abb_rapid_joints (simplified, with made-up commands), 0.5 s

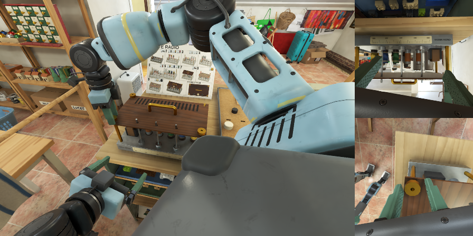R joints -31 147 46 84 122 -72 172, 571 -268 1006, -1 0 -100, 68 -74 -1, 39. L joints 105 15 -99 116 -158 39 -130, 411 -170 955, 33 -83 -45, 94 26 20, 110. Torso joints 419. Base. Head -55 40. Camera 156 -70 1336, 44 -63 -64, -82 -57 0
T_ROB_R: MoveAbsJ [-31.3,146.8,46.3,83.7,121.9,-72.4,171.8], v10, fine, tool0;
T_ROB_R: g_MoveTo 39.4;
T_ROB_L: MoveAbsJ [104.8,14.5,-98.8,116.0,-157.5,39.2,-129.9], v10, fine, tool0;
T_ROB_L: g_MoveTo 110.0;
Set_torso [418.7];
Set_base [0.0,0.0,0.0];
Set_head [-55.0,39.9];

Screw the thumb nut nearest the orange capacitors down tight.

T_ROB_R: MoveAbsJ [-32.9,145.5,49.5,84.1,119.2,-74.2,146.3], v30, fine, tool0;
Set_base [0.1,0.0,0.0];
Set_head [-54.9,39.9];
